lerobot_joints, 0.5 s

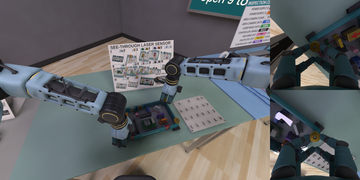R joints 106 35 -119 92 103 -75 86, 499 -184 71, -5 -7 -100, 81 -58 0, 21, tips 19 -19 130, 19 19 130, -19 5 126, -19 -6 126. L joints 105 30 -112 131 91 -66 -99, 300 43 71, -2 -8 -100, 95 -30 0, 21, tips 19 18 131, 19 -19 131, -19 -5 126, -19 7 126. Torso joints 699. Base. Head 0 47. Camera 134 -1 549, 68 0 -73, 0 -100 0
{"right_j1.pos": 106.0, "right_j2.pos": 35.0, "right_j3.pos": -119.5, "right_j4.pos": 91.5, "right_j5.pos": 102.8, "right_j6.pos": -74.8, "right_j7.pos": 86.5, "right_grip.pos": 19, "right_thumb_x.pos": 18.6, "right_thumb_y.pos": -18.7, "right_thumb_z.pos": 130.1, "right_index_x.pos": 18.6, "right_index_y.pos": 18.6, "right_index_z.pos": 130.3, "right_middle_x.pos": -18.6, "right_middle_y.pos": 5.5, "right_middle_z.pos": 126.0, "right_ring_x.pos": -18.6, "right_ring_y.pos": -6.2, "right_ring_z.pos": 126.3, "left_j1.pos": 104.9, "left_j2.pos": 29.9, "left_j3.pos": -112.0, "left_j4.pos": 130.8, "left_j5.pos": 91.2, "left_j6.pos": -66.0, "left_j7.pos": -99.3, "left_grip.pos": 19, "left_thumb_x.pos": 19.2, "left_thumb_y.pos": 18.4, "left_thumb_z.pos": 130.6, "left_index_x.pos": 18.6, "left_index_y.pos": -18.9, "left_index_z.pos": 130.7, "left_middle_x.pos": -18.6, "left_middle_y.pos": -5.4, "left_middle_z.pos": 125.6, "left_ring_x.pos": -18.6, "left_ring_y.pos": 6.6, "left_ring_z.pos": 126.4, "t1.pos": 699.3, "forward.pos": 0.0, "left.pos": 0.0, "turn_left.pos": 0.0, "pan.pos": 0.1, "tilt.pos": 47.0}

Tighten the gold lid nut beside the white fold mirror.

{"right_j1.pos": 107.4, "right_j2.pos": 34.4, "right_j3.pos": -121.0, "right_j4.pos": 91.4, "right_j5.pos": 108.3, "right_j6.pos": -72.7, "right_j7.pos": 135.5, "right_grip.pos": 8, "right_thumb_x.pos": 18.6, "right_thumb_y.pos": -19.7, "right_thumb_z.pos": 130.1, "right_index_x.pos": 18.6, "right_index_y.pos": 19.9, "right_index_z.pos": 130.4, "right_middle_x.pos": -18.6, "right_middle_y.pos": 6.6, "right_middle_z.pos": 126.0, "right_ring_x.pos": -18.6, "right_ring_y.pos": -7.2, "right_ring_z.pos": 126.3, "left_j1.pos": 104.2, "left_j2.pos": 30.2, "left_j3.pos": -111.1, "left_j4.pos": 130.7, "left_j5.pos": 94.7, "left_j6.pos": -69.2, "left_j7.pos": -150.7, "left_grip.pos": 8, "left_thumb_x.pos": 19.0, "left_thumb_y.pos": 19.4, "left_thumb_z.pos": 130.6, "left_index_x.pos": 18.6, "left_index_y.pos": -20.1, "left_index_z.pos": 130.8, "left_middle_x.pos": -18.6, "left_middle_y.pos": -6.5, "left_middle_z.pos": 125.8, "left_ring_x.pos": -18.6, "left_ring_y.pos": 7.6, "left_ring_z.pos": 126.5, "t1.pos": 698.3, "forward.pos": 0.0, "left.pos": 0.0, "turn_left.pos": 0.0, "pan.pos": 0.1, "tilt.pos": 47.0}
